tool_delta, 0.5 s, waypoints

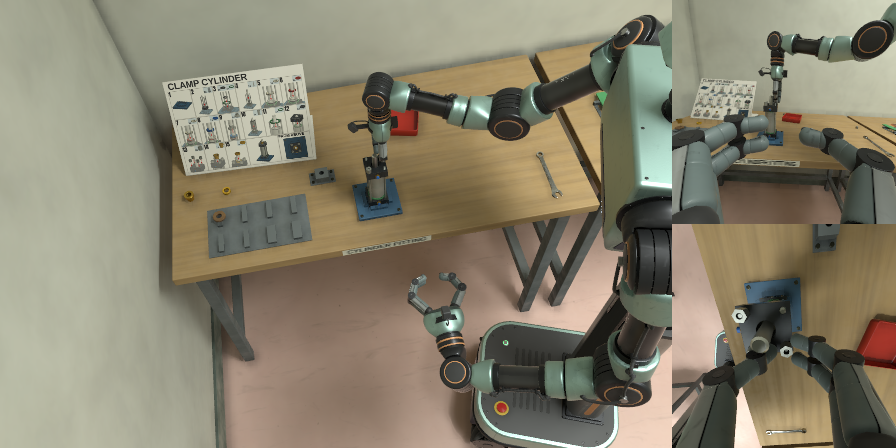R 11 1274 1054, 0 100 0, -11 0 99, 14, tips 0 -16 146, 12 15 147, -12 15 147. L 112 1237 651, -17 -11 98, 99 0 17, 29, tips 0 24 129, 12 -23 131, -12 -23 131. Base. Camera 2317, -7 84 54, 100 9 0

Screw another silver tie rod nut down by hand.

R497500499500501405501t500500500i500500500m500500500 L500500500500500500499t500500500i500501500m500500500 B500500500
